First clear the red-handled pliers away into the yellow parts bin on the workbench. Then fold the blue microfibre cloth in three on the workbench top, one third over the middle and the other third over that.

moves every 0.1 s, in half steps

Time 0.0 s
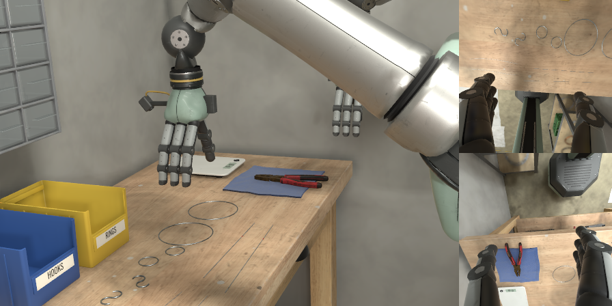C515 R567579593500600501461501408126t500425645i523574647m500574647r477574647e637480570 L477577508500600500538500593126t500576645i523426647m500426647r477426647e502494438

R501498497 L501498497
R502498499
R500498504502502503500
R498498517502504508500e514518513
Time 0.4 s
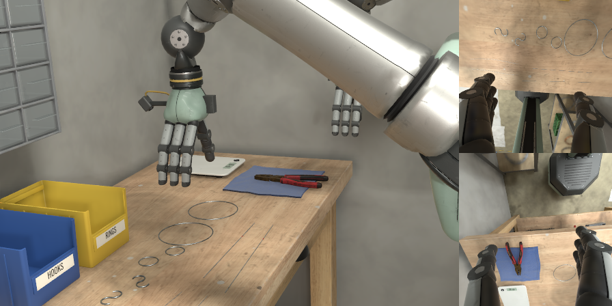C515 R567579594498600501460500408126t500425645i523574647m500574647r477574647e637481570 L477577508500600500538500593126t500576645i523426647m500426647r477426647e502494438

R496498533503504512500e524530521
R494500545503506517500e532542527
R495504554504510519500e537554532
R494508561505510520500e537566536
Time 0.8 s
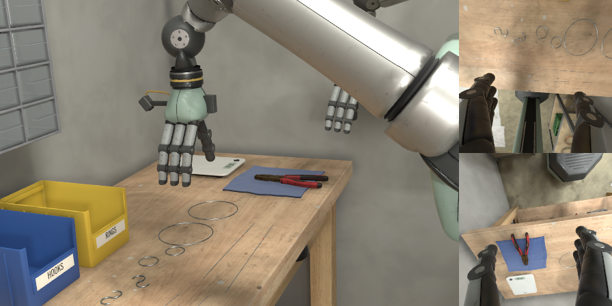C515 R565580605485599504455497411126t500425645i523574647m500574647r477574647e645490575 L477577508500600500538500593126t500576645i523426647m500426647r477426647e502494438

R493516567506510522500e537578539
R491524568505510520500e530588543
R487534565504510519500e519596544
R482544559505508516500e507600544
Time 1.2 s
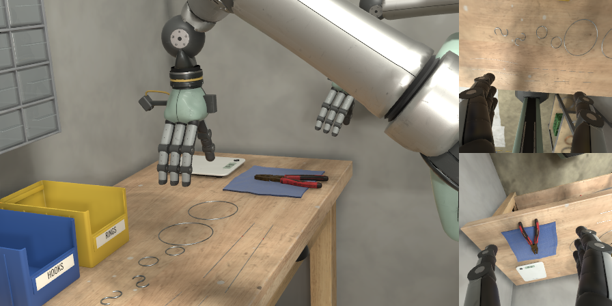C515 R563586621471595508450491414126t500425645i523574647m500574647r477574647e652508584 L477577508500600500538500593126t500576645i523426647m500426647r477426647e502494438

R475550552504504511500e493602543 L502500496
R466554541503502510500e476602542
R459554529504498507500e464596537
R452552521505496504500e455586533
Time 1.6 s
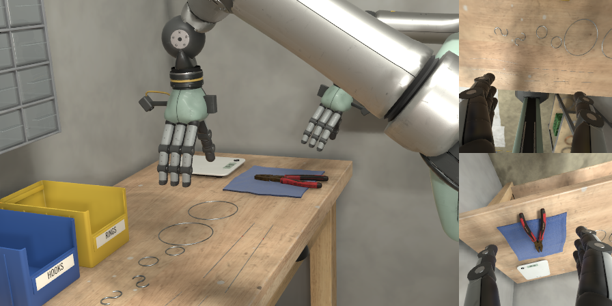C515 R555599630465593509450490414126t500425645i523574647m500574647r477574647e648530593 L477577508500600500538500593126t500576645i523426647m500426647r477426647e502494438

R450546513504494500500e447574529
R447538505504492500500e444562523
R451532499506492499500e448554521
R456522496506492499500e451540515 Le501502506
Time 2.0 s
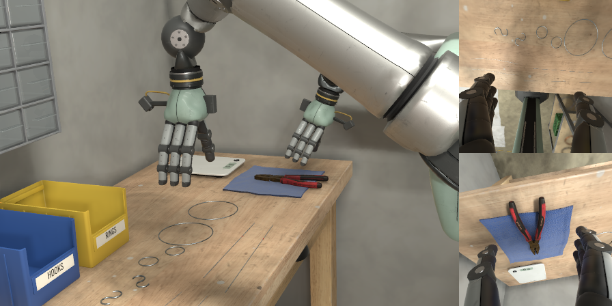C515 R543607631465593510455493411126t500425645i523574647m500574647r477574647e637543598 L477577508500600500538500593126t500576645i523426647m500426647r477426647e502494438

R465516495505492497500e458528511
R475508496
R486504496502498499500
hold
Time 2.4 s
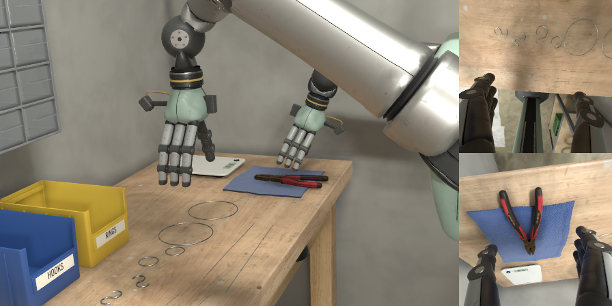C515 R538610631466594510458495409126t500425645i523574647m500574647r477574647e631547599 L477577508500600500538500593126t500576645i523426647m500426647r477426647e502494438

hold
R502498496
hold
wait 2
R502496496
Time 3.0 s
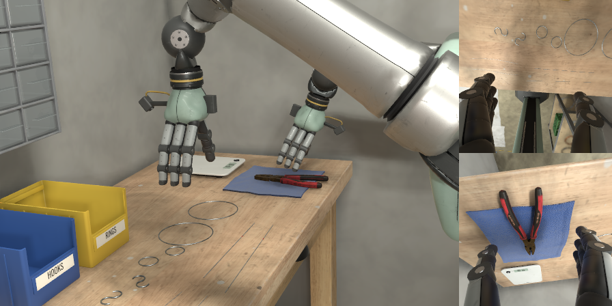C515 R538610631466593510458495409126t500425645i523574647m500574647r477574647e631547599 L477577508500600500538500593126t500576645i523426647m500426647r477426647e502494438

R503494494
hold
hold
hold
R498504504500500496500t500503500i500497500m500497500r500497500 L497498479e501492490
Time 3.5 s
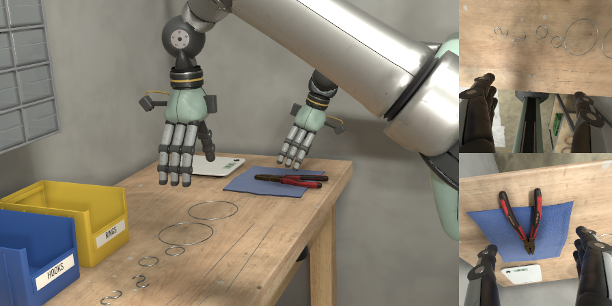C515 R539609631466593510458495409126t500425645i523574647m500574647r477574647e631547599 L477577508500600500538500593126t500576645i523426647m500426647r477426647e502494438

R494508506497500490500t500507500i500493500m500493500r500493500e456514507 L491496461e502482471
R489510502495500487500t500510500i500490500m500490500r500490500e449500509 L487496445
R490506503496500489500t500511500i500490500m500490500r500490500e452484509 L485496435
R491508505497500488500t500509500i500490500m500490500r500490500e456478507 L482494418
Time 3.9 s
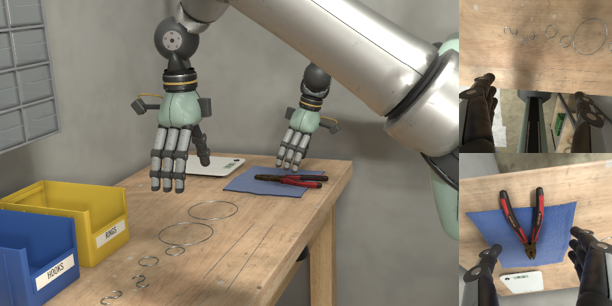C515 R537612632474596507458495410111t500434646i523563647m500563647r477563647e623547601 L474576498500600500538500593126t500576645i523426647m500426647r477426647e501490427

R494508506497500488500t500507500i500490500m500490500r500490500 L480492407
R495508507496500486500t500506499i500489499m500489499r500489499e451476503 L478494399
R495510507495500487500t500506499i500491499m500491499r500491499e447466501 L477492398e494494457
R493508509496502489500t500507499i500496500m500496500r500496500e446470499 L476494396e500498421
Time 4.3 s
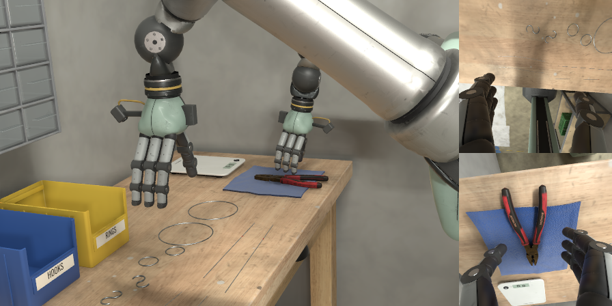C515 R535614634483598503458496410091t500442645i523551646m500551646r477551646e613541601 L469575477500600499538501593126t500576645i523426647m500426647r477426647e499488409

R496512509496502486500t500508499i500497500m500497500r500497500e443480498 L477494398e501502414
R494510506496500486500t500502501i500496501m500496501r500496501e440480496 L476494400e504500424
R494510506496500486500t500498500i500499500m500499500r500499500e438482492 L478494404e510502434
R493510509496500489500t500500501e434488490 L481494416
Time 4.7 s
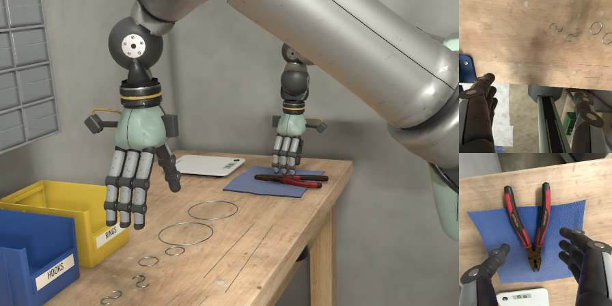C515 R534617636493600500457497410084t500446645i523547647m500547647r477547647e601537600 L464574456500600500538500592126t500576645i523426647m500426647r477426647e500489391

R493508509496500489500t500504500i500501500m500501500r500501500e435488487 L486496432
R498506504498500492500t500513500i500494500m500494500r500494500e454490490 L489496449
R500500500t500502499i500499500m500499500r500499500 L491498461
Rt500501500i500501500m500501500r500501500 L498496476
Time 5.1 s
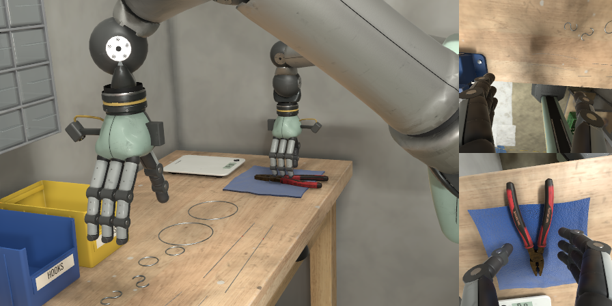C515 R533619638499600497456497410075t500453645i523545647m500545647r477545647e593535599 L461574444500600500538500592126t500576645i523426647m500426647r477426647e502490382

hold
Rt500499500
hold
hold
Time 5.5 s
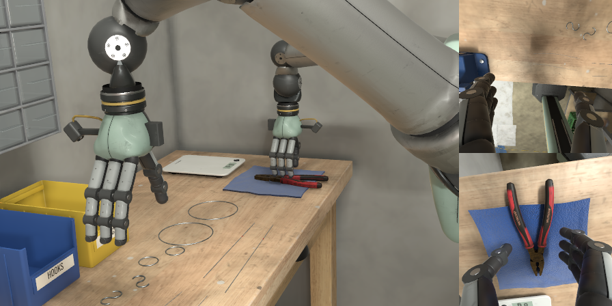C515 R533619638499600497456497410080t500450645i523548647m500548647r477548647e593535599 L461574443500600500538500592126t500576645i523426647m500426647r477426647e502490382

hold
L502498496
hold
L502498496
hold
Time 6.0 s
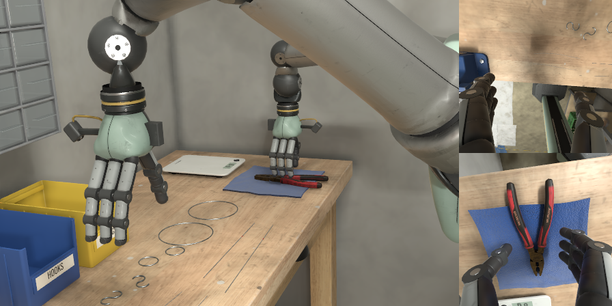C515 R533619638499600498456497410080t500451645i523548647m500548647r477548647e594535599 L461573443500600500538500592126t500576645i523426647m500426647r477426647e503489382

hold
R501498497
R502504496
R502508496
R502508496e492494498
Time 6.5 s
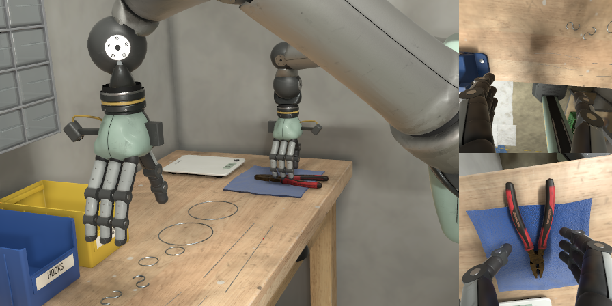C515 R533620637499600497456497410080t500451645i523548647m500548647r477548647e594535599 L461573443500600500538500592126t500576645i523426647m500426647r477426647e503489382

R502508496
R502508496
R504510495
R502508496e492496498
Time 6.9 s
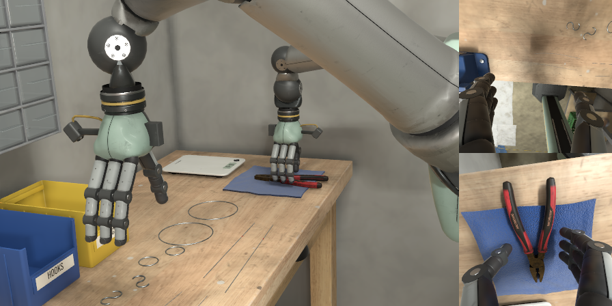C515 R533623637499600498456497410080t500451645i523548647m500548647r477548647e594535599 L461574443500600500538500592126t500576645i523426647m500426647r477426647e502489382

R502508496e489494497 L502498496
R501508497
R502510496
R501508497
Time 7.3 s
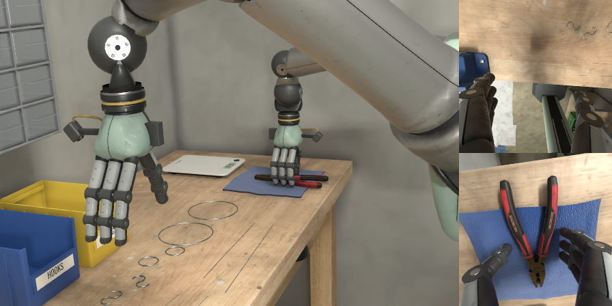C515 R533625637499600498456497410080t500451645i523548647m500548647r477548647e594535599 L461573443500600500538500592126t500576645i523426647m500426647r477426647e502489381

R501508497
R502508496
R503510498
R502496499
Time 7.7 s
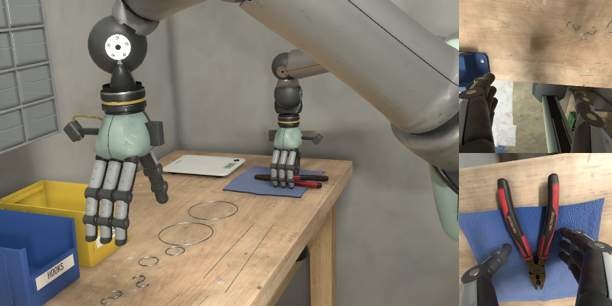C515 R533626637499600498456498410080t500450645i523548647m500548647r477548647e593535599 L461573443500600500538500592126t500576645i523426647m500426647r477426647e502489381

hold
hold
R502500496
hold
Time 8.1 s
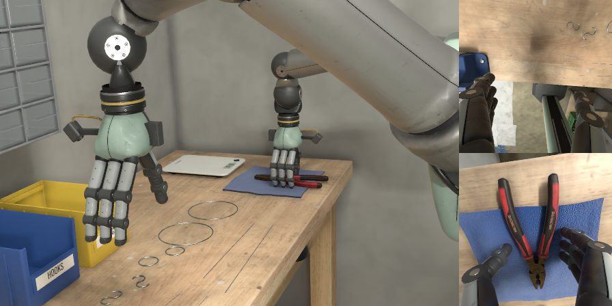C515 R533626637499600498456497410080t500450645i523548647m500548647r477548647e593535599 L461573443500600500538500592126t500576645i523426647m500426647r477426647e502489381

hold
R503496498
R503494498t500502500i500498500m500498500r500498500
Rt500506500i500495500m500495500r500495500
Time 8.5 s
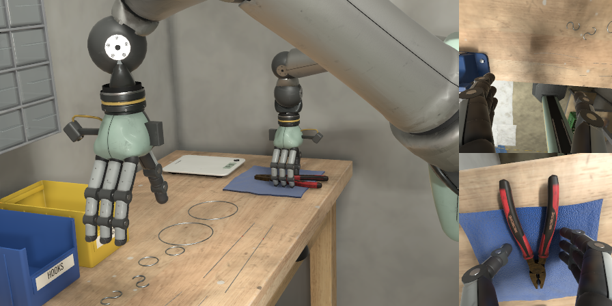C515 R533626637499600498456497410079t500451645i523547647m500547647r477547647e594535599 L461573443500600500538500592126t500576645i523426647m500426647r477426647e502489381

Rt500505500
Ri500495500m500495500r500495500
Ri500495500m500495500r500495500
Rt500502500i500495500m500495500r500495500
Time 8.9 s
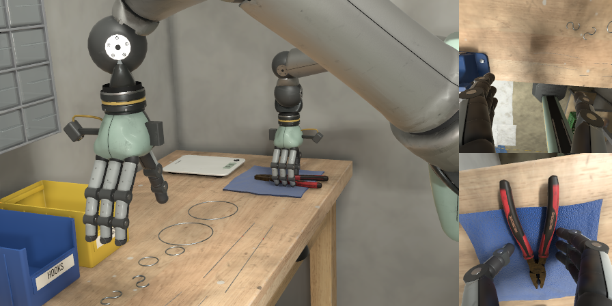C515 R534626637499600498456497410069t500455645i523541647m500541647r477541647e594535599 L461573443500600500538500592126t500576645i523426647m500426647r477426647e502489381

Rt500504500i500495500m500495500r500495500
Rt500505500i500495500m500495500r500495500
Ri500495500m500495500r500495500
Rt500505500i500495500m500495500r500495500
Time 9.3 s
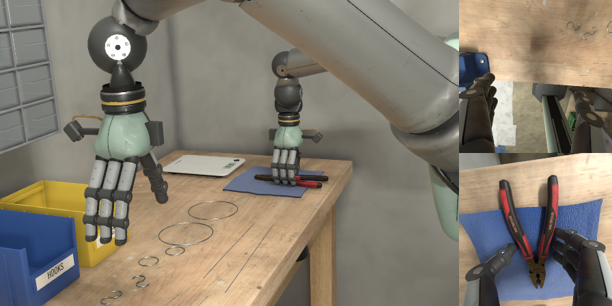C515 R533626637499600498456497410059t500459645i523537647m500536647r477536647e594535599 L461573443500600500538500592126t500576645i523426647m500426647r477426647e502489381

Rt500505500i500500499m500495500r500495500
Rt500505500i500501500m500495500r500495500
Rt500505500m500495500r500495500
Rt500505500m500495500r500495500
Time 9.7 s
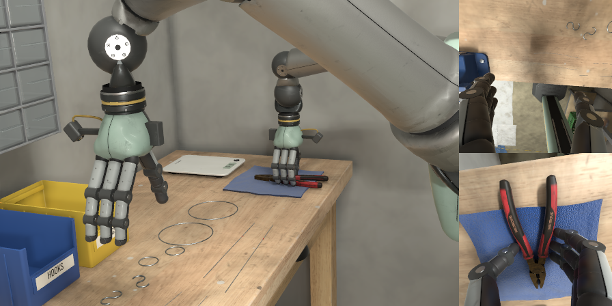C515 R533626637499600498456497410049t500464645i523537647m500530647r477530647e594535599 L461573443500600500538500592126t500576645i523426647m500426647r477426647e502489381

Rt500505500m500495500r500495500
Rt500505500m500499500r500495500
Rt500501500r500495500
Rm500501500r500495500
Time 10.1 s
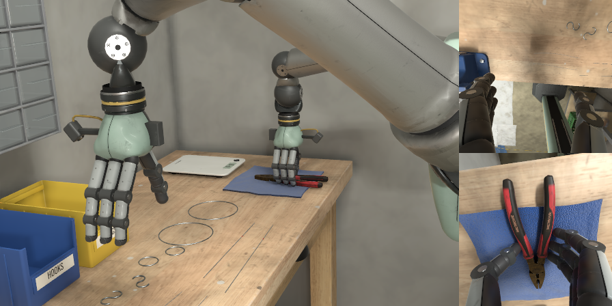C515 R533626637499600498456497410045t500466645i523537647m500529647r477526647e594535599 L461573443500600500538500592126t500576645i523426647m500426647r477426647e502489381

Rt500507499i500497500m500496499r500497499
Rt500519495i500491498m500490497r500492497
R501498497t500529490i500485497m500484496r500486495
Rt500531488i500484497m500483496r500483495
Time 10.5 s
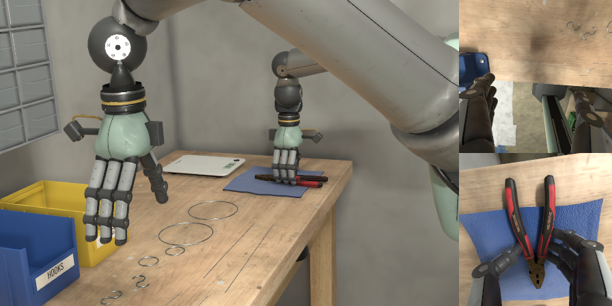C515 R533626637499600498456497410039t500470644i523533646m500527646r477525646e594535599 L461573443500600500538500592126t500576645i523426647m500426647r477426647e502489381

hold
hold
Rm500483495
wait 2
R501484497
R501472497
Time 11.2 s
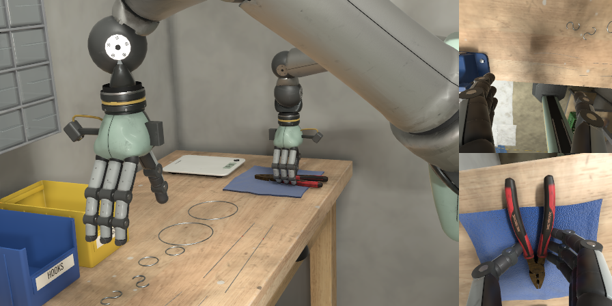C515 R533625637499600497456497410039t500470644i523532646m500527646r477524646e594535599 L461573443500600500538500592126t500576645i523426647m500426647r477426647e502489381

R500466496
R499462494
R493456488e487472494
R484450481e479468492
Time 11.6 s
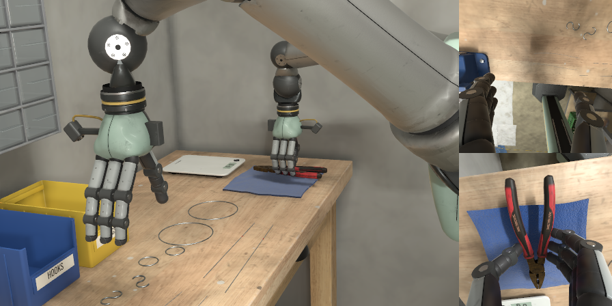C515 R532618636498600497456497410039t500470644i523532646m500527646r477524646e594531599 L461573443500600500538500592126t500576645i523426647m500426647r477426647e502489381

R475440473e480464489
R466432462e475456485
R455428447501500502500e473450481
R449436433500498504500e478456483
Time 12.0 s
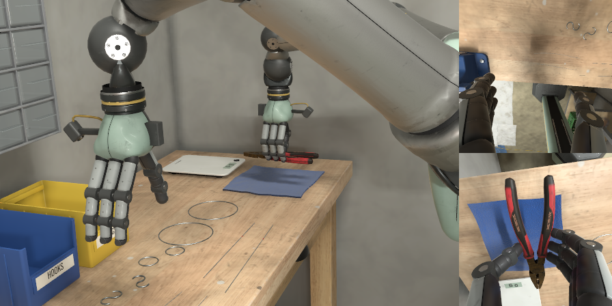C515 R525605629498600498456497410039t500470644i523532646m500527646r477524646e591522596 L461573443500600500538500592126t500576645i523426647m500426647r477426647e502489381

R443452422501498509500
R438466418502498511500
R437472416502498511500
R436474415500498512500
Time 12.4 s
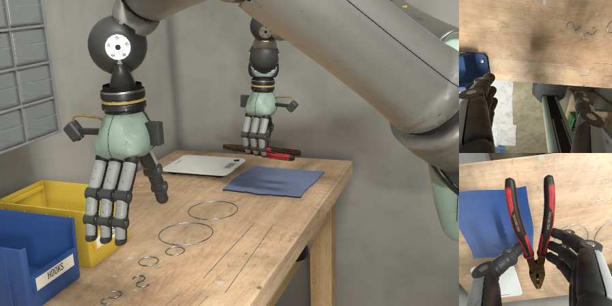C515 R511597612491600499458495409039t500470644i523532646m500527646r477524646e588517594 L461573443500600500538500592126t500576645i523426647m500426647r477426647e502489381

R435476413501498513500
R436476415501498513500e469488486
R435478417500498512500e461486481
R431478418501498513500e455488478
